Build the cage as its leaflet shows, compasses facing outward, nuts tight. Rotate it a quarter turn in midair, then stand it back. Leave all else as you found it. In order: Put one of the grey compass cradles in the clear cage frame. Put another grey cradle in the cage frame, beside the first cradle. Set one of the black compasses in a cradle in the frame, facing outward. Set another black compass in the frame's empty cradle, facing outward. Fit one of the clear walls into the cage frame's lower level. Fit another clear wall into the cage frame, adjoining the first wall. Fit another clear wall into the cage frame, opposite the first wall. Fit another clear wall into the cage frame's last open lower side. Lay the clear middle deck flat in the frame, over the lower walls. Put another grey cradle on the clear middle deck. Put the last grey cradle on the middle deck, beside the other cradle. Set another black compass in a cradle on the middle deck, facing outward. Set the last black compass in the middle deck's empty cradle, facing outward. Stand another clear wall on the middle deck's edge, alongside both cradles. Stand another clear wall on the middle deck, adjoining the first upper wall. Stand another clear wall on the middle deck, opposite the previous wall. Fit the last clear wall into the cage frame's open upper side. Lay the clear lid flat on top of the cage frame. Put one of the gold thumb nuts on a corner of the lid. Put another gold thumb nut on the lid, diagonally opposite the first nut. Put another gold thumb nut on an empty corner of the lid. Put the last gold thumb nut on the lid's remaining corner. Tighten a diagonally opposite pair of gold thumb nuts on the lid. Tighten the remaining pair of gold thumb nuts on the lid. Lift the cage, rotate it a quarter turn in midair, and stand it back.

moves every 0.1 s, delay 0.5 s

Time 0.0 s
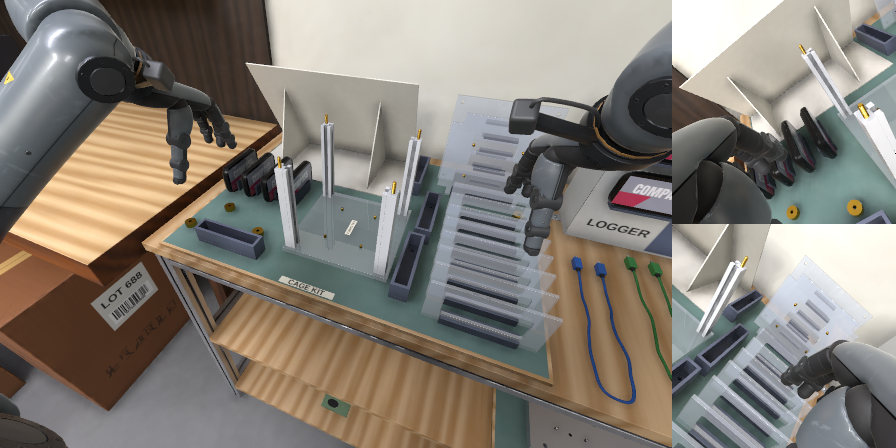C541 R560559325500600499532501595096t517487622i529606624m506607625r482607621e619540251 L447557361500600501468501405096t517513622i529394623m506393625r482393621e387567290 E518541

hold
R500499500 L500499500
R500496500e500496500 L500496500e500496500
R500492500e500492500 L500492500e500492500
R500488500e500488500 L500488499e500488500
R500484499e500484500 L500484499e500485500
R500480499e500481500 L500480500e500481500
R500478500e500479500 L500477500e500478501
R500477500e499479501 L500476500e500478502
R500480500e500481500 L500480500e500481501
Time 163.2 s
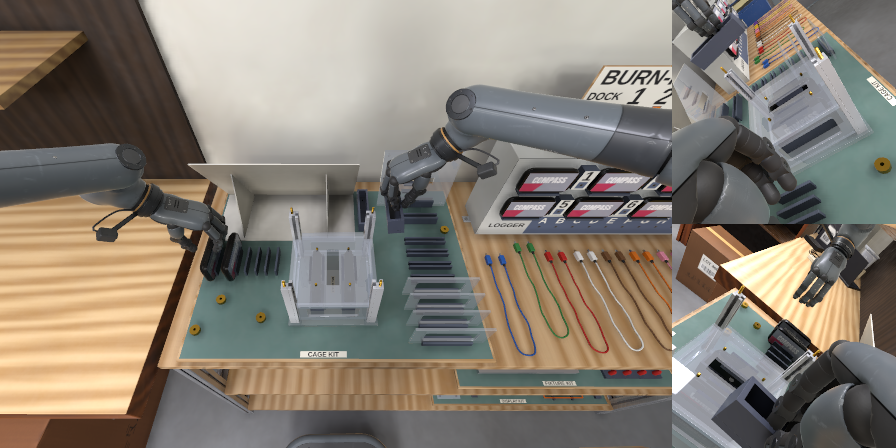C551 R534618359499600500400499498000t517539624i524556625m506555624r487550621e604543293 L427637348500600500401500483033t516478624i526428625m506429625r485428621e382538279 E499552

R479497480503499504500
R485498486502499503500
R489499490502499503500
R491501491502499503500e501498499
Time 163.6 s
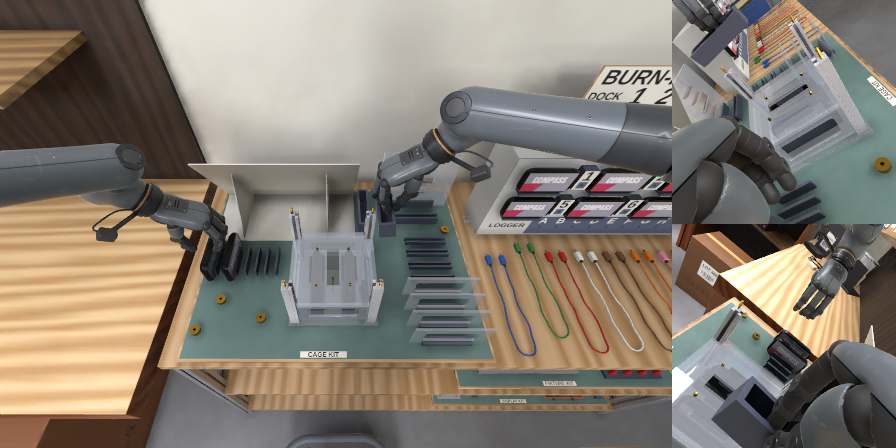C551 R529617354498600499400498497000t517539624i524556625m506555624r487550621e605541292 L427637348500600500401500483033t516478624i526428625m506429625r485428621e382538279 E499552

R488510489503499503500
R486520487504499503500i499486494
R488533488503499502500
R493541493e494517507
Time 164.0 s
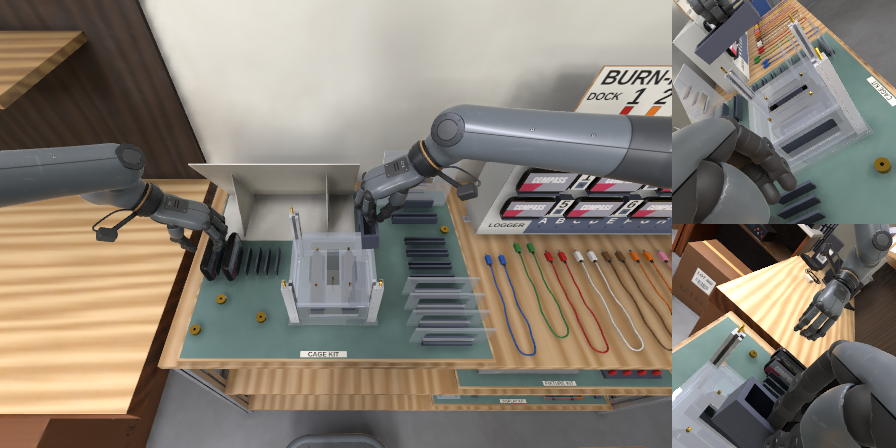C551 R520616347493600503400493496000t517539624i524556625m506555624r487550621e606541291 L427637349500600500401500483033t516478624i526428625m506429625r485428621e382538279 E499552

R498544497501500501500e492521507
R500542500e492523506
R500533500e494517504
R500523499500500500500
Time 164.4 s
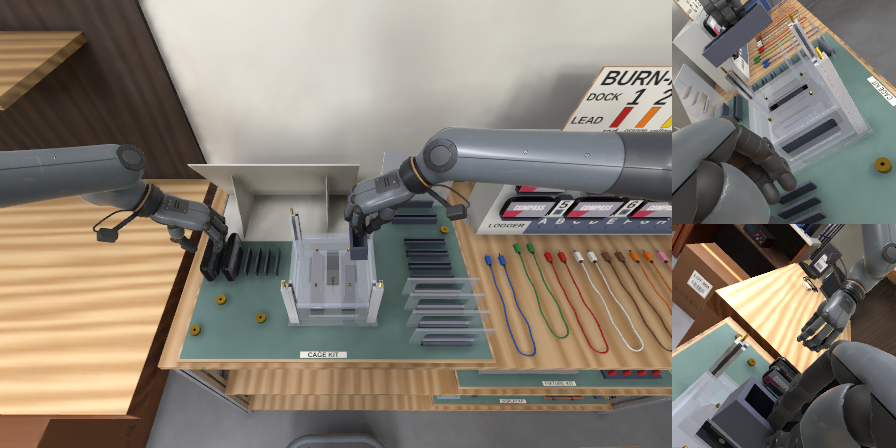C551 R514621342488599507401489494000t517539624i524556625m506555624r487550621e606542291 L427637348500600500401500483033t516478624i526428625m506429625r485428621e382538279 E499552

R501511499
hold
hold
hold
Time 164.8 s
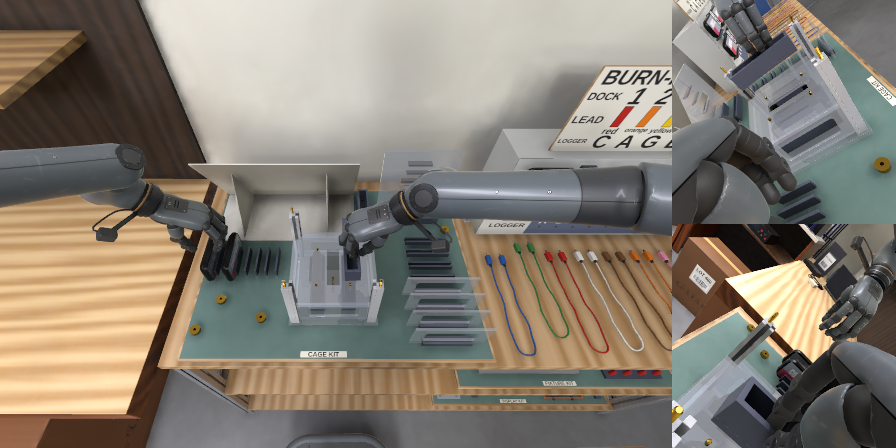C551 R513639340487599508401488493000t517538624i524555625m506555624r487550621e603551293 L427637348500600500401500483033t516478624i526428625m506429625r485428621e382538279 E499552

R500504500501501501500
R500508500
R500510500501501501500
R499508500501501502500
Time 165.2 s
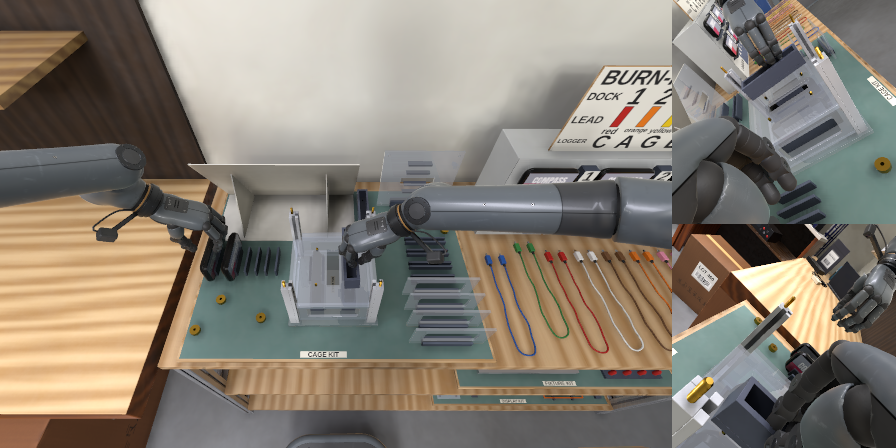C551 R513645340487599508401488493000t517538624i524555625m506555624r487550621e602555294 L427637348500600500401500483033t516478624i526428625m506429625r485428621e382538279 E499552

R499505499
hold
hold
R501500499
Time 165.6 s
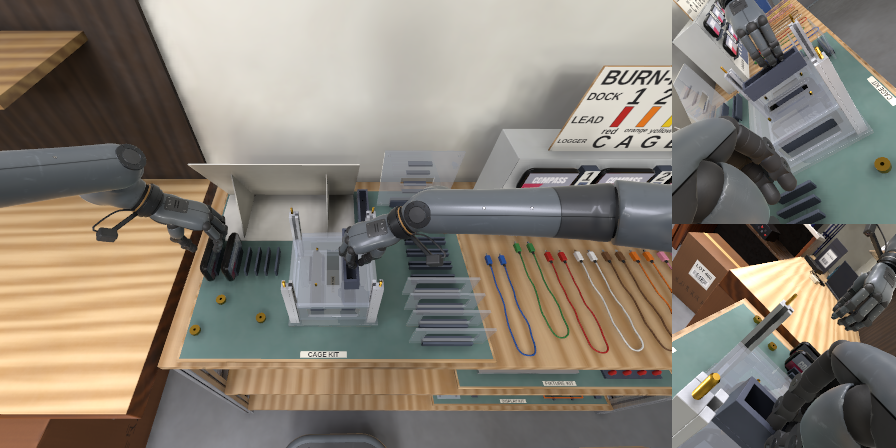C551 R513647340486599509401487494000t517538624i524555625m506555624r487550621e602556294 L427637348500600500401500483033t516478624i526428625m506429625r485428621e382538279 E499552

R501501499499500499500
R501503499
R500505500
R500506500
R500505500
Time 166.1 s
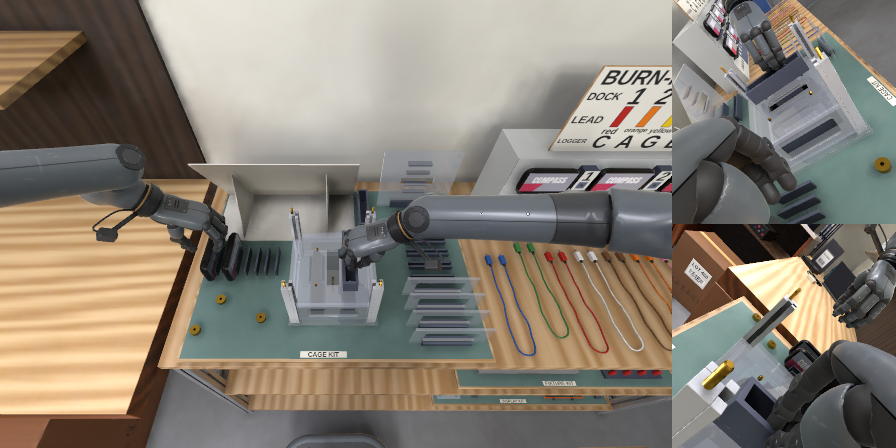C551 R512649340485598510401485495000t517538624i524555625m506555624r487550621e602558294 L427637348500600500401500483033t516478624i526428625m506429625r485428621e382538279 E499552

R500503500
hold
hold
Rt501510497i499493497m500497498r500500501
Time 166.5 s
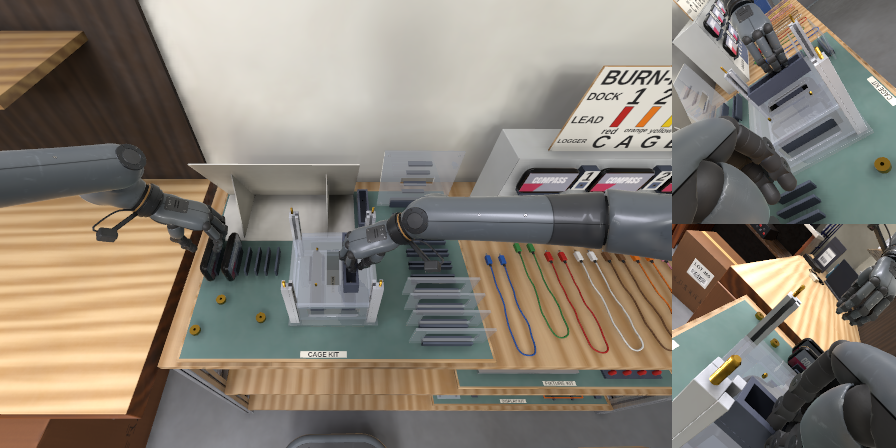C551 R512651340486599509401486495000t517538624i524555625m506555624r487550621e601559294 L427637348500600500401500483033t516478624i526428625m506429625r485428621e382538279 E499552

R501501499t500499500i500499500m500499500r500499500
Ri500501500m500501500r500501500
R501501500t500499500i500502500m500502500r500503500
Rt500499500i500502500m500503500r500504500
Rt500498500i500502500m500503500r500504500
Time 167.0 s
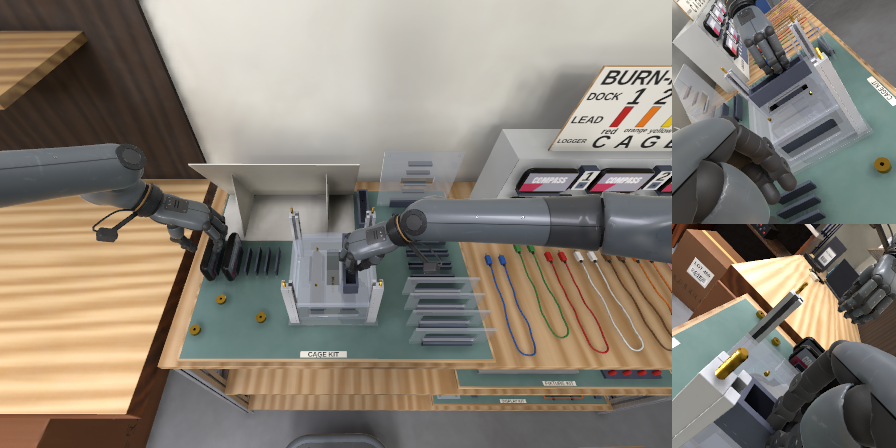C551 R512652340486599509401486495000t517538624i524555625m506555624r487550621e601560294 L427637349500600500401500483033t516478624i526428625m506429625r485428621e382538279 E499552

Rt500495499i500504499m500505500r499508500
Rt500496499m500503500r499508500
Rt500498500i500502500m500501500r499507501
hold
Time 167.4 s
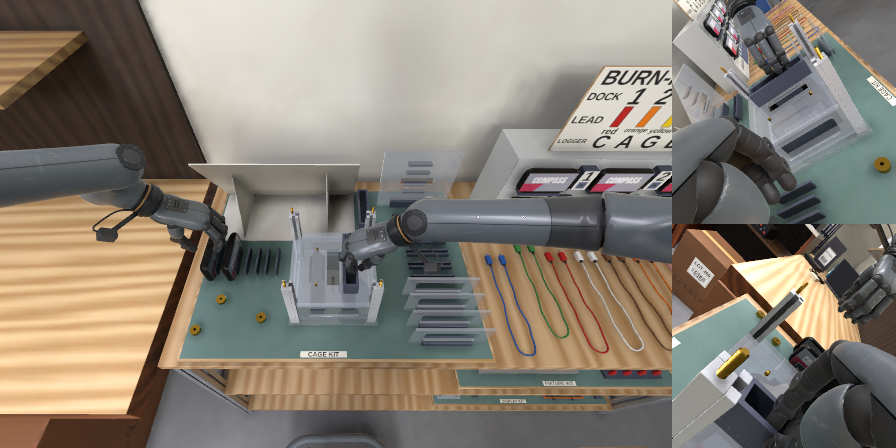C551 R513652340486599509401486495005t517536624i524558625m506557624r487551620e601560294 L427637348500600500401500483033t516478624i526428625m506429625r485428621e382538279 E499552

Rr500501500
R501500500
hold
R502500500
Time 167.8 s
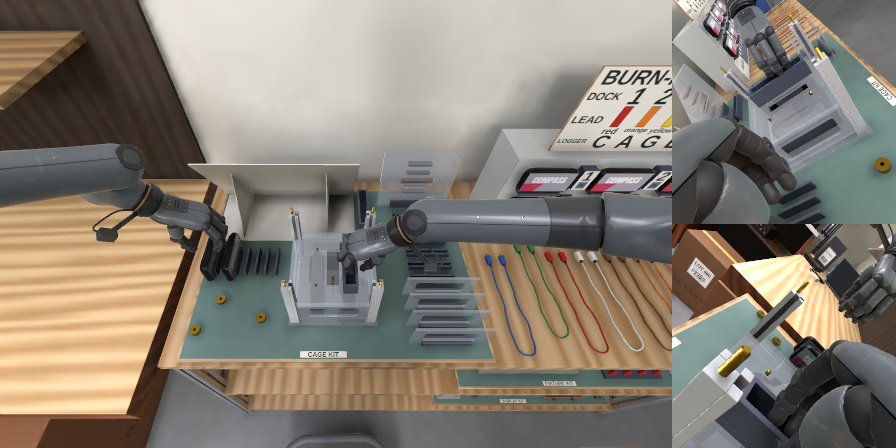C551 R513652340486599509401486495013t516532623i525561624m506562624r486560620e601560294 L427637348500600500401500483033t516478624i526428625m506429625r485428621e382538279 E499552

hold
hold
hold
hold
R500489500
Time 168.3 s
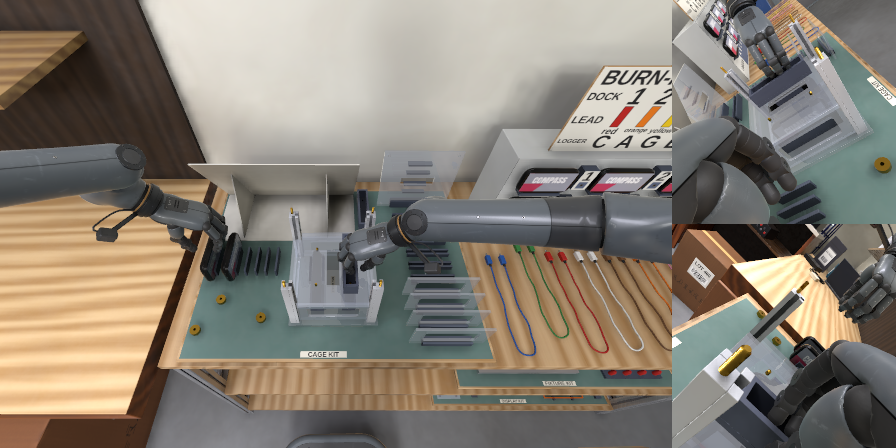C551 R513653340486599509401486495013t516532624i525562625m506561624r486561621e601560294 L427637348500600500401500483033t516478624i526428625m506429625r485428621e382538279 E499552

R500479500
R500476499e505483499
R500480499e504485499
R500488500
hold
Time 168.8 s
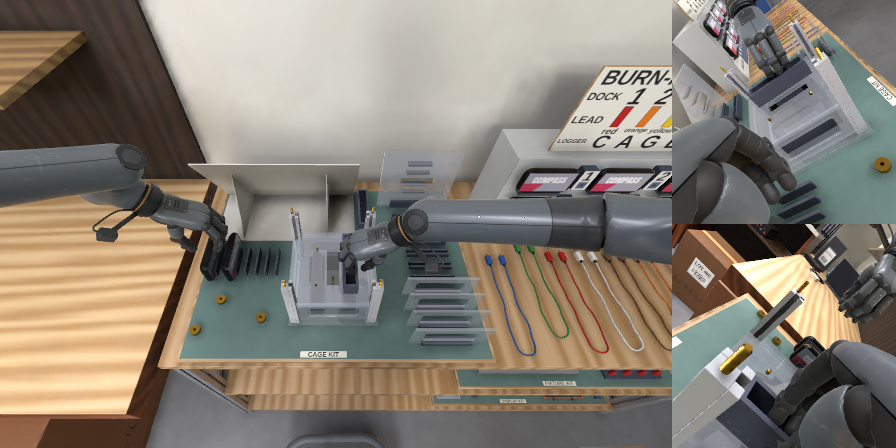C551 R513652340486599509401486495013t516532624i525562625m506561624r486561621e602560294 L427637348500600500401500483033t516478624i526428625m506429625r485428621e382538279 E499552

hold
hold
hold
R500500499
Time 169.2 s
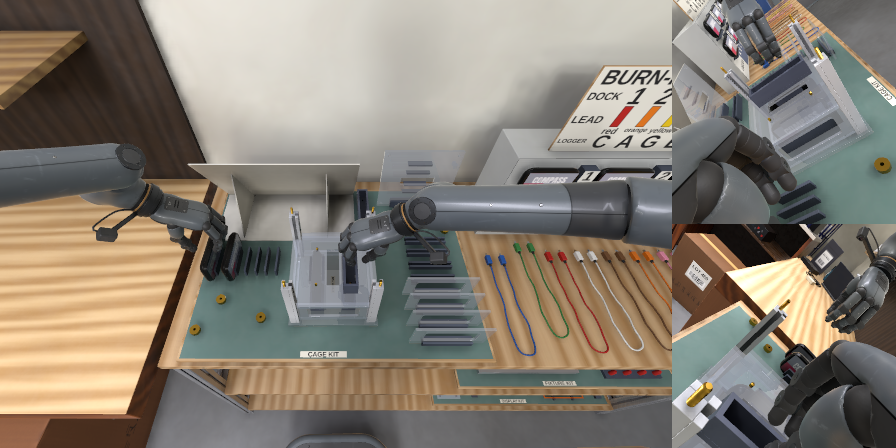C551 R513643340486599509401486495013t516532624i525562625m506561624r486561621e604554293 L427637349500600500401500483033t516478624i526428625m506429625r485428621e382538279 E499552

R500500497 L500500497 B502500500
R500500495 L500500494 B505500500
R500500493 L500500492 B508500500
R500500491 L500500491 B510500500
R500500489 L500501489 B512500500
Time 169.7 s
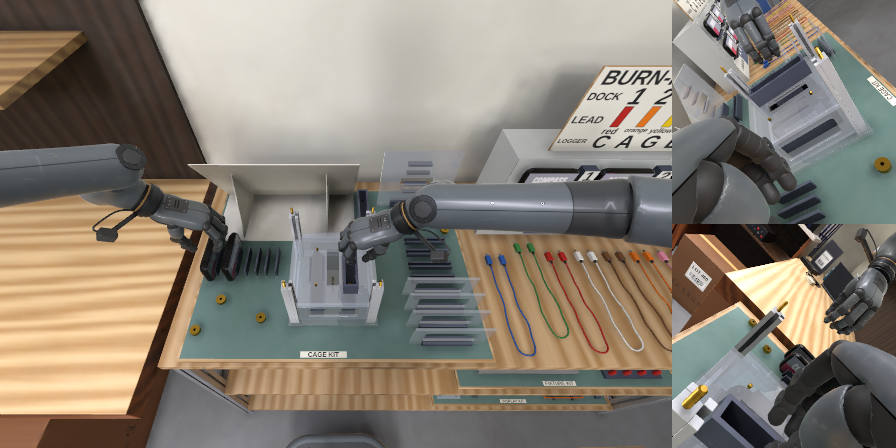C551 R513643340486599509401486495013t516532624i525562625m506561624r486561621e604553293 L427637348500600500401500483033t516478624i526428625m506429625r485428621e382538279 E499552

R500501487 L500500487 B514500500
R500500486 L500500486 B514500500
R500500487 L500500487 B513500500
R500500489 L500500489 B511500500
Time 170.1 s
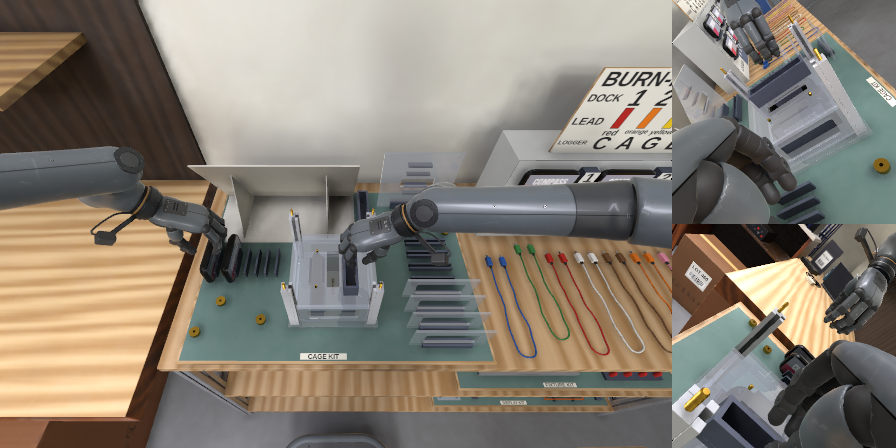C551 R513643338486599509401486495013t516532624i525562625m506561624r486561621e604553293 L427637347500600500401500483033t516478624i526428625m506429625r485428621e381538278 E499552

R500499491 L500499491 B509500500
R500500493 L501500493 B507500500
R500500496 L500500496
hold
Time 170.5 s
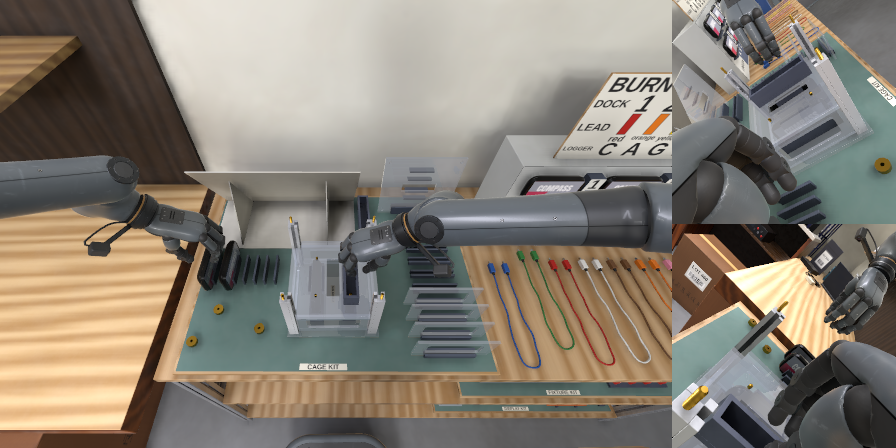C551 R513643332486599509401486495013t516532624i525562625m506561624r486561621e606551291 L427637341500600500401500483033t516478624i526428625m506429625r485428621e379536273 E499552

L500499499
hold
hold
hold
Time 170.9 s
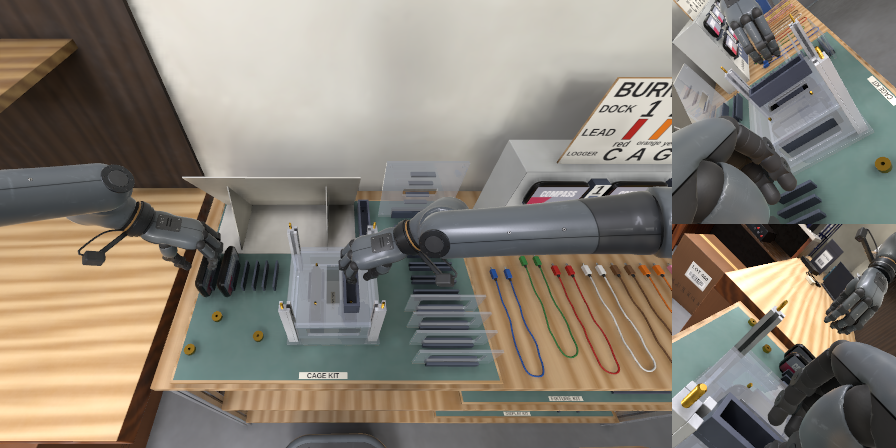C551 R513643329486599509401486495013t516532624i525562625m506561624r486561621e607550289 L427637337500600500401500483033t516478624i526428625m506429625r485428621e378535271 E499552

hold
hold
R500499499e501501499 Le500501499
Re502503498 L500499499e499504497
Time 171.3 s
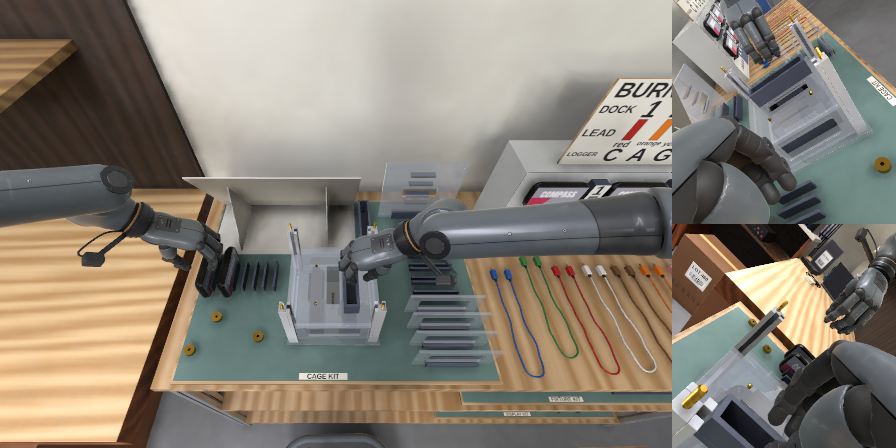C551 R513643328486599509401486495013t516532624i525562625m506561624r486561621e607550290 L427637337500600500401500483033t516478624i526428625m506429625r485428621e378535271 E499552

Re502504498 Le498506494
Re503505498 L500499500e499507494
R500499500e503507497 Le499509494
Re504508496 Le498510493
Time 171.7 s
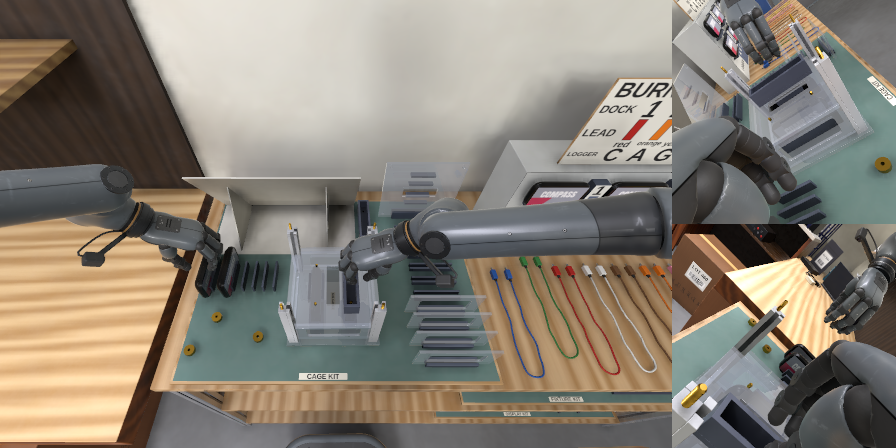C551 R513643328486599509401486495013t516532624i525562625m506561624r486561621e607550289 L427637337500600500401500483033t516478624i526428625m506429625r485428621e378535271 E499552

Re503508496 Le498510493
Re503508496 Le499511493
Re503510495 Le499513492
Re504511495 Le499515492
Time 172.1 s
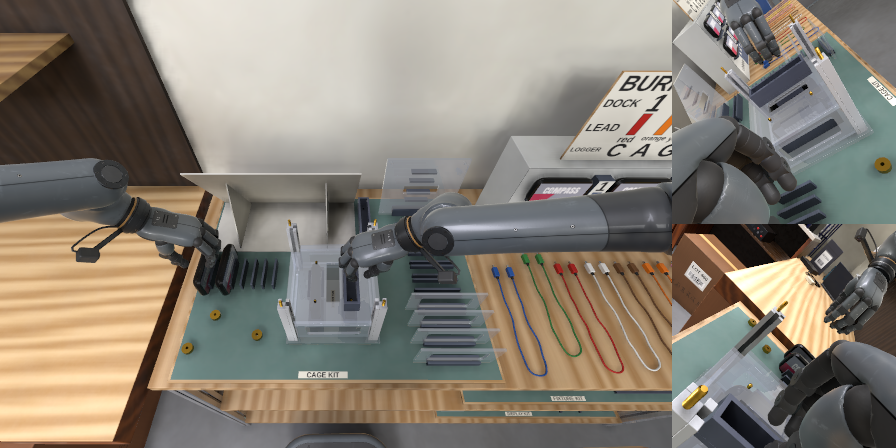C551 R513638328486599509401486495013t516532624i525562625m506561624r486561621e608547289 L427632337500600500401500483033t516478624i526428625m506429625r485428621e378533269 E499552

Re503511495 Le499515492
Re503512495 L500500501e499516492
R500500499e503512495 Le499516493
Re503510495 Le499514494
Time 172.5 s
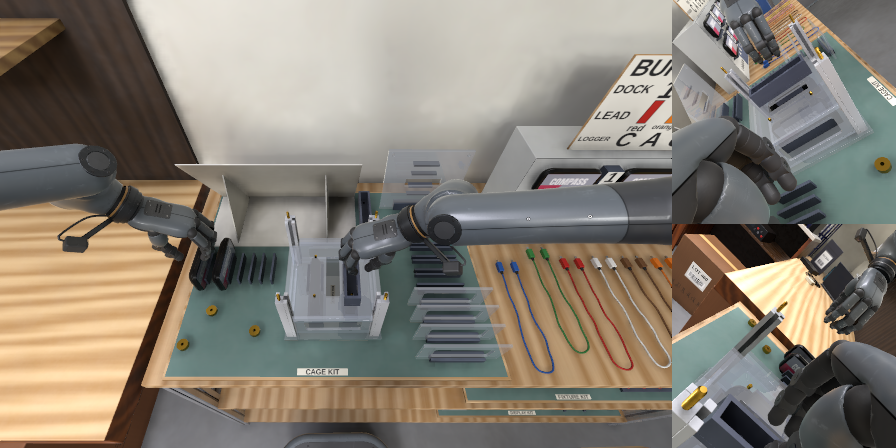C551 R513631328486599509401486495013t516532624i525562625m506561624r486561621e610544287 L427625337500600500401500483033t516478624i526428625m506429625r485428621e377531266 E499552

Re502509496 Le500511495
R501501500e501508497 Le500510496
Re502506497
L500501500
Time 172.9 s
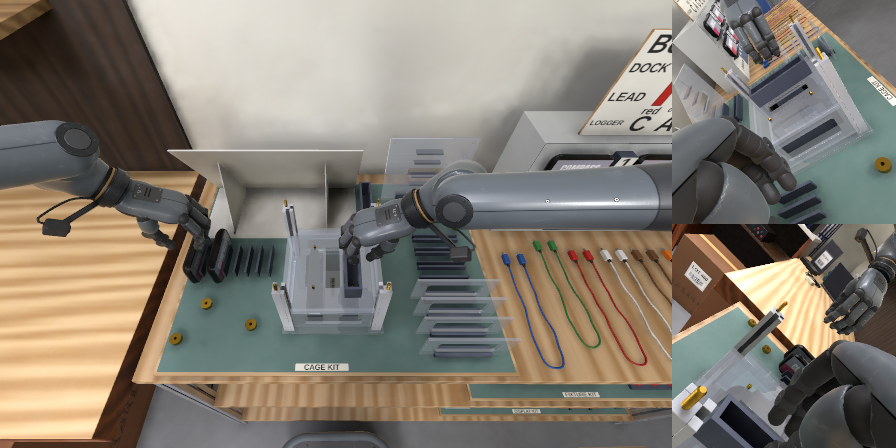C551 R513621329486599509401486495013t516532624i525562625m506561624r486561621e611539285 L427616337500600500401500483033t516478624i526428625m506429625r485428621e376527262 E499552

Re500502500 Le500503500
hold
hold
hold
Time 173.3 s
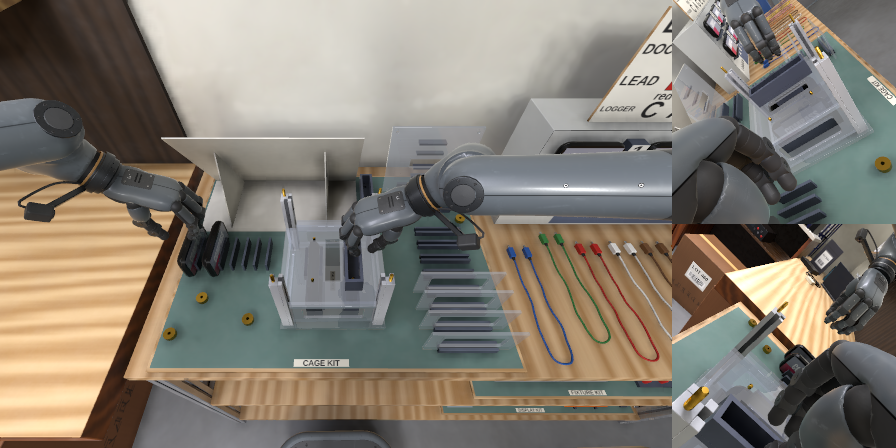C551 R513614328486599509401486495013t516532624i525562625m506561624r486561621e612536283 L427608337500600500401500483033t516478624i526428625m506429625r485428621e376526260 E499552

R500499500
R500490501m500501500
R502480504t500498500i500502500m500502500r500502500
R506480513502500499500t500497500i500503500m500504500r500504500
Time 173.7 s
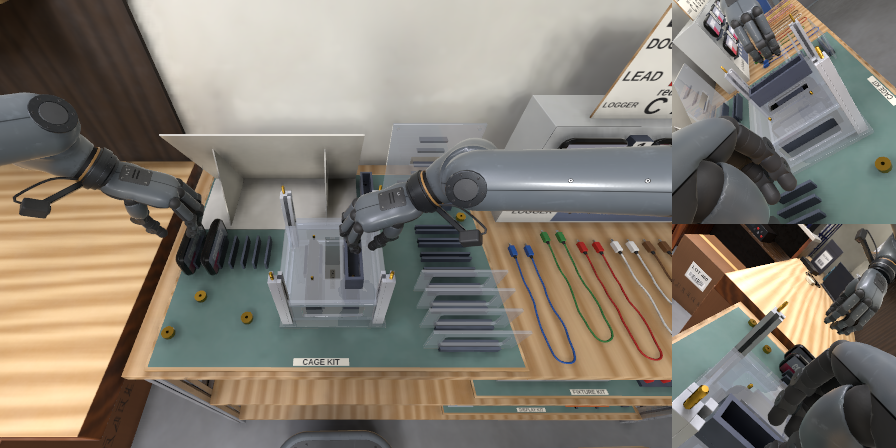C551 R513613328486599509401486495013t516532624i525562625m506561624r486561621e612535282 L427607337500600500401500483033t516478624i526428625m506429625r485428621e376526259 E499552

R509485522t500498500i500501500m500501500r500502500
R509492522502501500500t500497500i500503500m500503500r500503500
R507496517502501500500t501498500i500502500m500501500r500501500
R506498514t501496500i500504500m500504500r500503500
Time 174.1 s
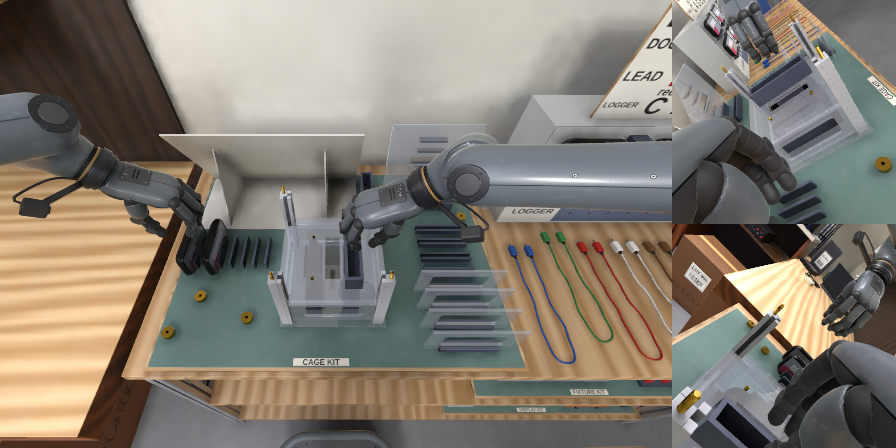C551 R513610329486599509401486495013t516532624i525562625m506562624r486562621e612535282 L427607337500600500401500483033t516478624i526428625m506429625r485428621e376526259 E499552

R507497515501500499500t500499500i500501500m500501500r500501500
R510497521502501499500t500495500i500505500m500505500r500505500e496499505
R512496527503501499500t500499500i500501500m500502500r500502500
R512496530503501499500t500494500i501506500m500506500r499507500
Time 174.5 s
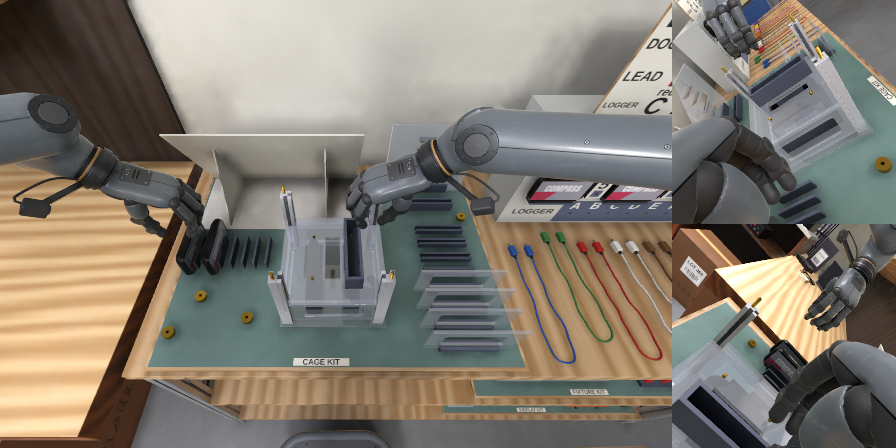C551 R517604337486598512401487495019t516529624i525565625m506565624r486565621e613534282 L427607337500600500401500483033t516478624i526428625m506429625r485428621e376526259 E499552

R512496528503501499500t500499500i500501500m500501500r500501500
R510497522t500494500i501506500m500505500r500505500
R506498515502500499500t500499500i500501500m500501500r500501500
R505500513t500494500i501505500m500505500r500505500
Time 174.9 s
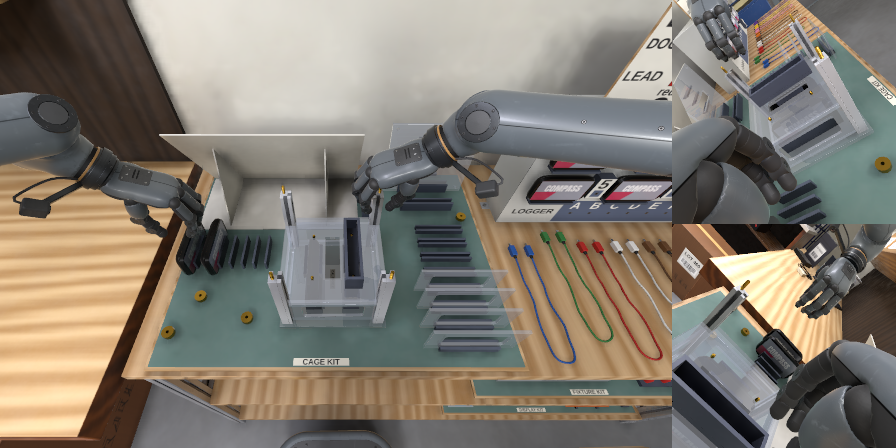C551 R521603346488598515401488496027t517525624i525569625m506569624r485569621e612534283 L427607337500600500401500483033t516478624i526428625m506429625r485428621e376526259 E499552

R505502517502501499500t500499500i500501500m500501500r500501500
R504513524t500494500i501505500m500506500r500505500e491507511
R503525530502501500500t500499500i500501500m500501500r500501500e486513517
R499536529t500496500i500504500m500504500r500504500e483519519
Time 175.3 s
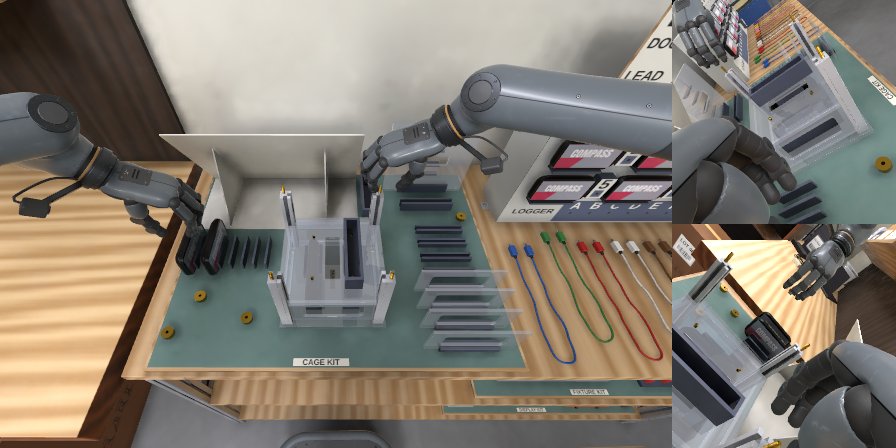C551 R525601356489598518401489496036t517521624i526573625m506573624r485573621e610535286 L427607337500600500401500483033t516478624i526428625m506429625r485428621e376526259 E499552

R495541524
R492544520501500499500
R491544518
R491543516
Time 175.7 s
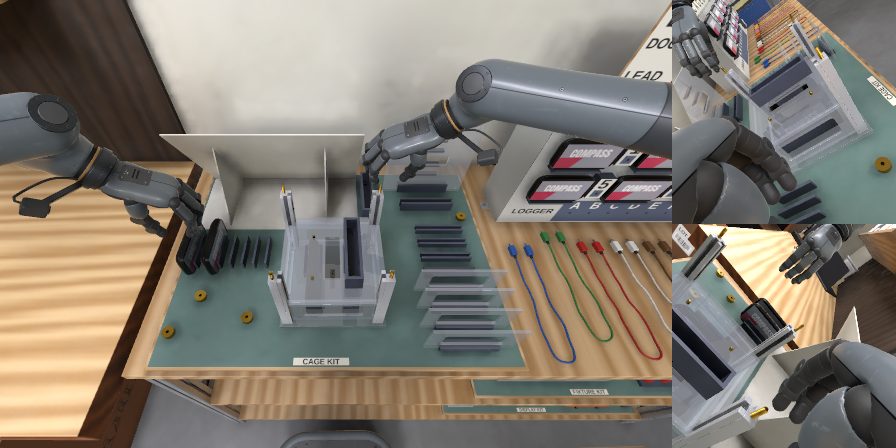C551 R527605366490597520401491497044t517517624i526577625m506577625r485577621e607538290 L427607337500600500401500483033t516478624i526428625m506429625r485428621e376526259 E499552

R492541516e476525512
R494533513e479520509
R495523509e484515506
R498512504
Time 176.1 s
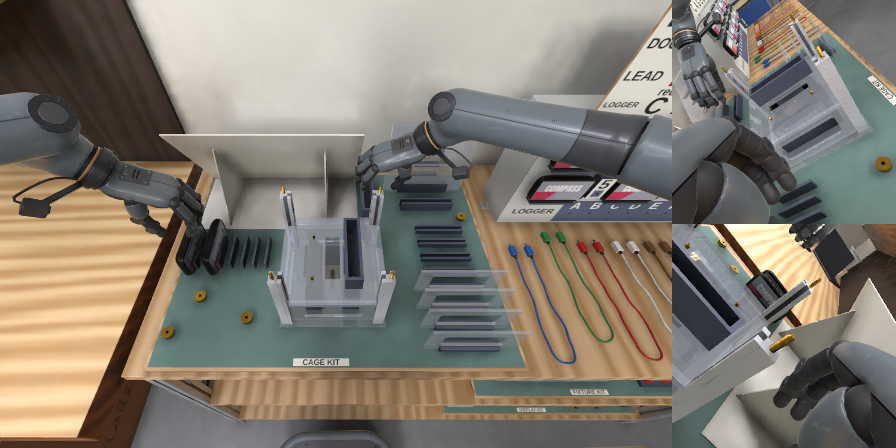C551 R525623376491597521400491496049t517514624i527580625m506580625r484580621e599548298 L427607337500600500401500483033t516478624i526428625m506429625r485428621e376526259 E499552

hold
hold
hold
R500508506500501500500
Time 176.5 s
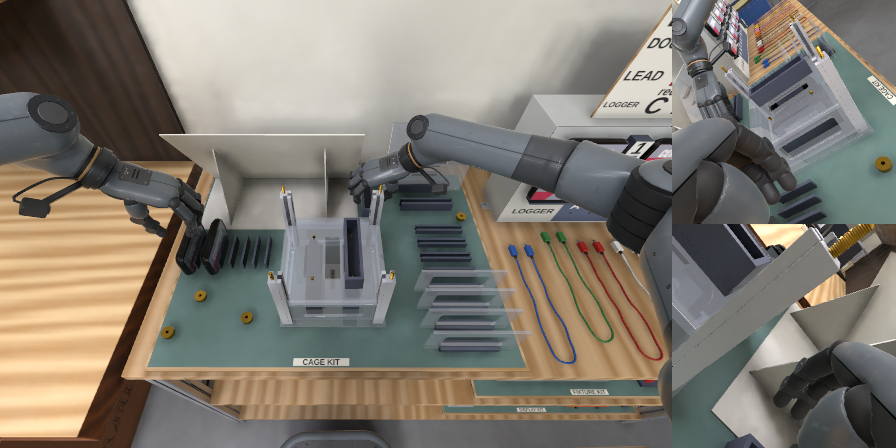C551 R522639382491597521400491496049t517514624i527580625m506580625r484580621e589559303 L427607337500600500401500483033t516478624i526428625m506429625r485428621e376526259 E499552

R500517511
R499521512
R500521513
R500520512500501500500
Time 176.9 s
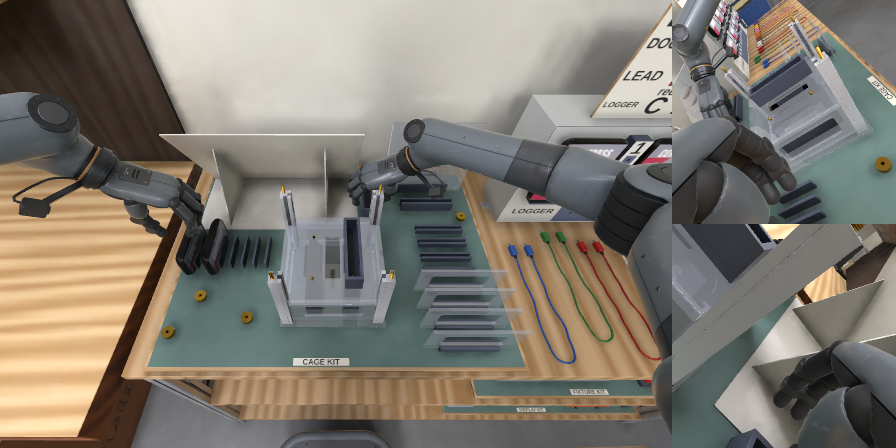C551 R522641383491597522400491496049t517514624i527580625m506580625r484580621e587561304 L427607337500600500401500483033t516478624i526428625m506429625r485428621e376526259 E499552

R500517509
R500509504
R500503501
hold
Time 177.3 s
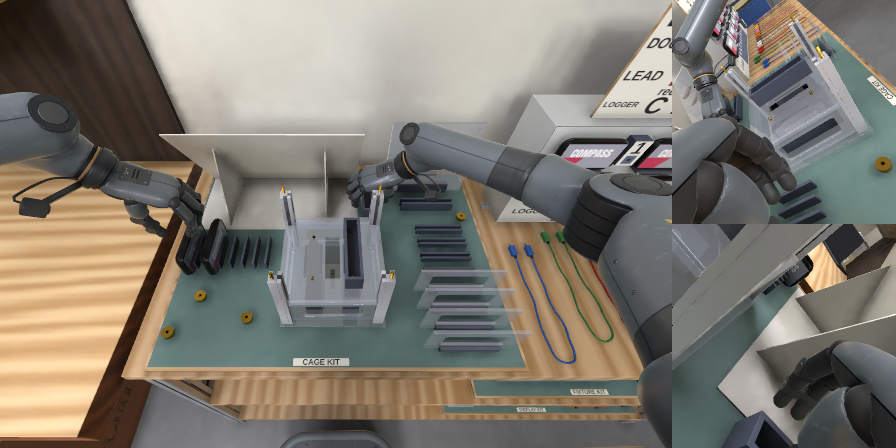C551 R522647387491597522400491497049t517514624i527580625m506580625r484580621e581566305 L427607337500600500401500483033t516478624i526428625m506429625r485428621e376526259 E499552

Rt500505500i500497500m500497500r500497500
Rt500507500i500495500m500495500r500495500
Ri499495500m500495500
Rt500505500i499494500m500495500r500495500
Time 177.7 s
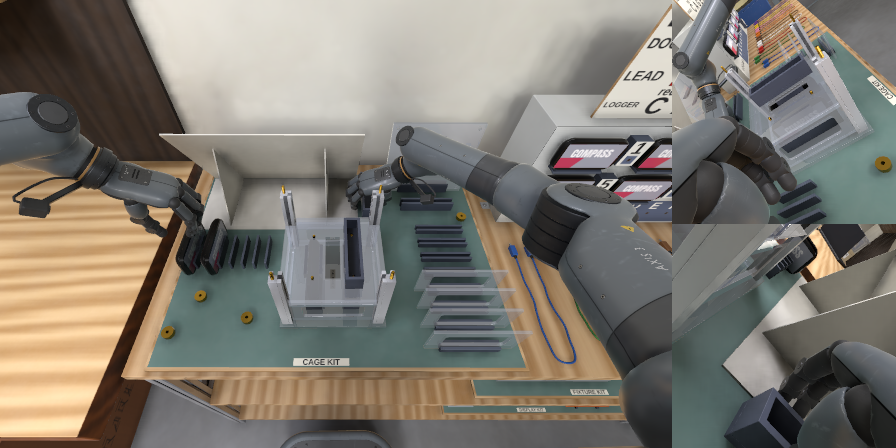C551 R522653390491597522400491498049t517514624i527580625m506580625r484580621e571571307 L427607337500600500401500483033t516478624i526428625m506429625r485428621e376526259 E499552

Rt500500499i499494500m500495500r500495500
Ri499494500m500495500r500495500
Ri499494500m500495500r500495500
Ri500499500m500495500r500495500
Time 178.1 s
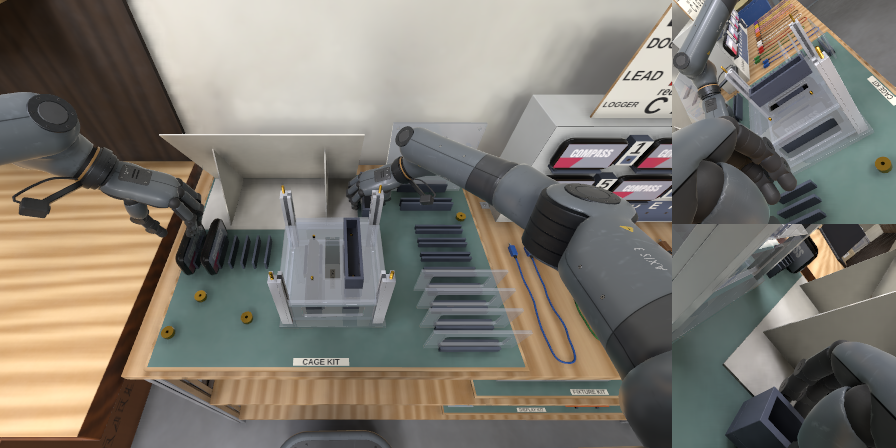C551 R522653390491597522400491498041t517519624i526576625m506576625r485576621e571571307 L427607337500600500401500483033t516478624i526428625m506429625r485428621e376526259 E499552

Rm500495500r500495500
Rm500498500r500495500
Rt501508499i499493498m500499499r500499500
Rt501516497i499489497m500498498r500499500
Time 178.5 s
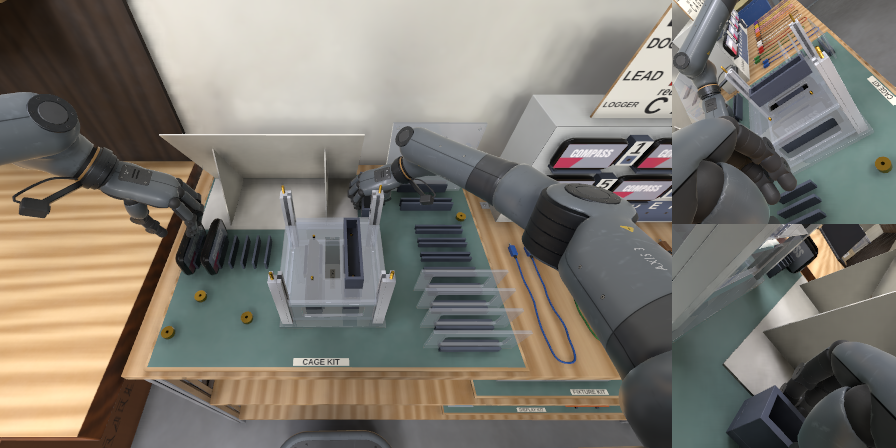C551 R522653390491597522400491498033t517520623i526569625m506570625r485570621e571571307 L427607337500600500401500483033t516478624i526428625m506429625r485428621e376526259 E499552

Rt502521496i499488497m500496498r500497499
hold
Rm500495499
Ri499488497
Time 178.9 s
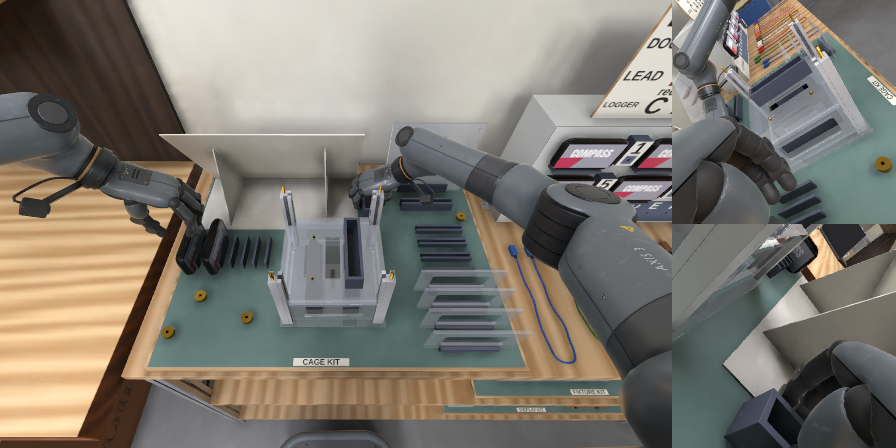C551 R522653390491597522400491498033t517518623i525569625m506567625r486566621e571571307 L427607337500600500401500483033t516478624i526428625m506429625r485428621e376526259 E499552

hold
hold
hold
hold
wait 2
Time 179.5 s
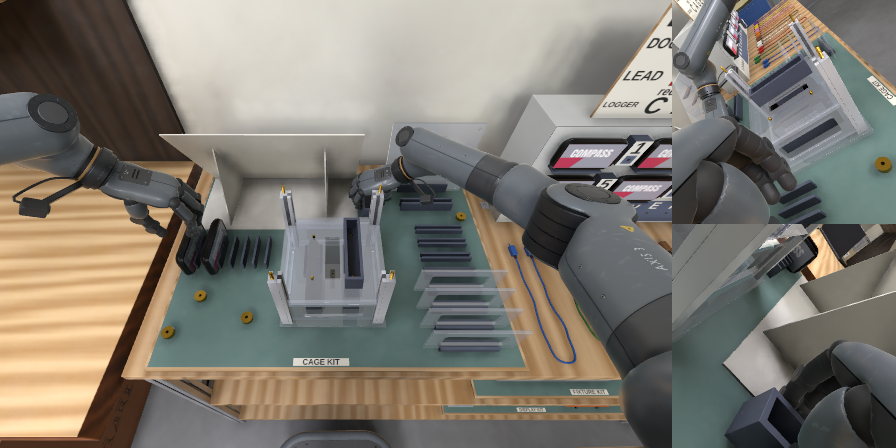C551 R522653390491597522400491498029t517521623i525566625m506566624r486566621e571571307 L427607337500600500401500483033t516478624i526428625m506429625r485428621e376526259 E499552

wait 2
R502490497
R504478493e527484497
R507465488e537474495
R509457482e541469491
R510453480e539468487
R509451480e533468487
R509450481e530468484
R509451481e527469483
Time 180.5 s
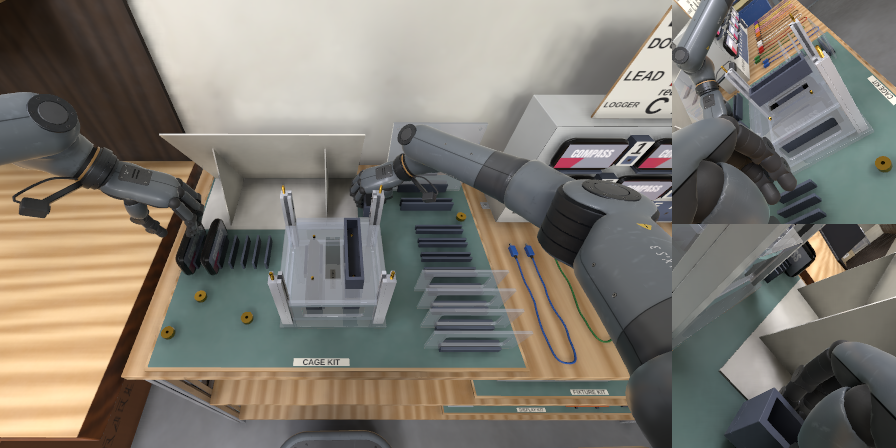C551 R523649389491597522400492498029t517521623i525566625m506566624r486566621e577568306 L427607337500600500401500483033t516478624i526428625m506429625r485428621e376526259 E499552

R510450481e523472482
R510450480e520474482
R510450480e518473480
R507451479e516477480
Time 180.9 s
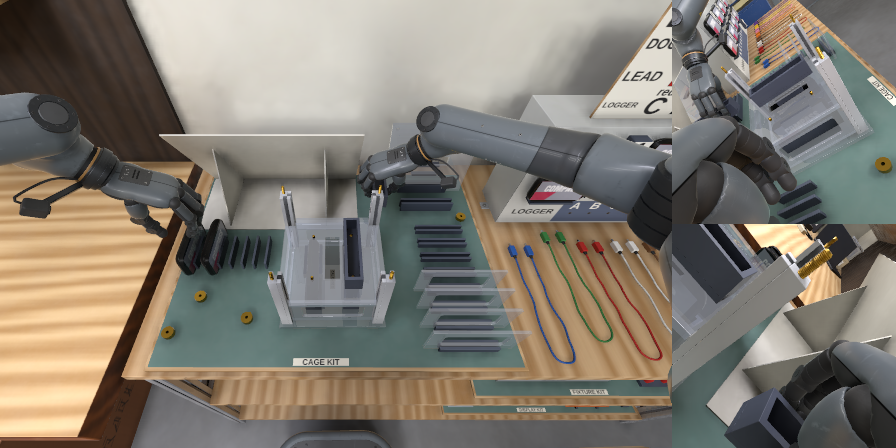C551 R526630381491597522400492498029t517521623i525566625m506566624r486566621e593554301 L427607337500600500401500483033t516478624i526428625m506429625r485428621e376526259 E499552

R499454474e514478480
R491463470500499500500e512480480
R484478471e507487487
R480492476e502493495
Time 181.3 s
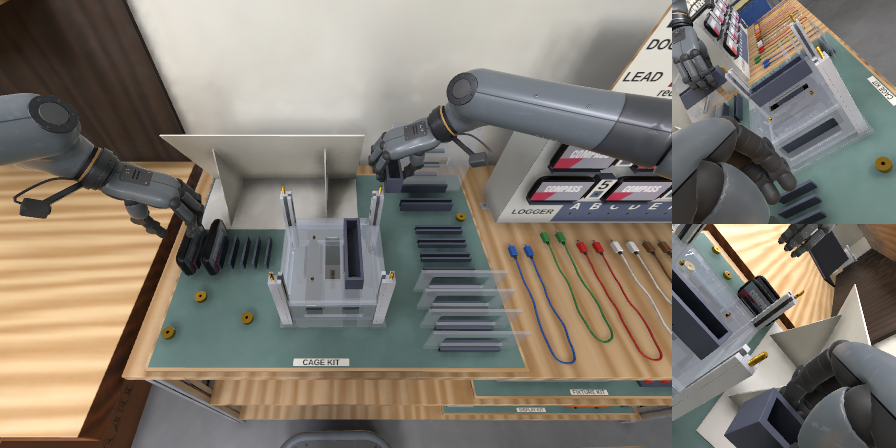C551 R531609372491597522400491498029t517521623i525566625m506566624r486566621e604541293 L427607337500600500401500483033t516478624i526428625m506429625r485428621e376526259 E499552

R482499484
R487502490
R488504490
R485505487t501520496i499489497m500496499
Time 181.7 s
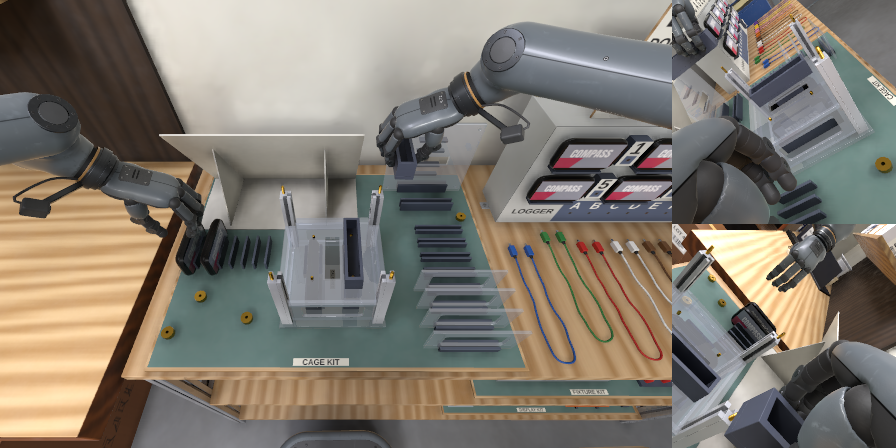C551 R530590361491597522400491498029t517520623i525566625m506566624r486566621e610531284 L427607337500600500401500483033t516478624i526428625m506429625r485428621e376526259 E499552

R477507482
R468510476500499500500
R464512472e491496510
R465512472
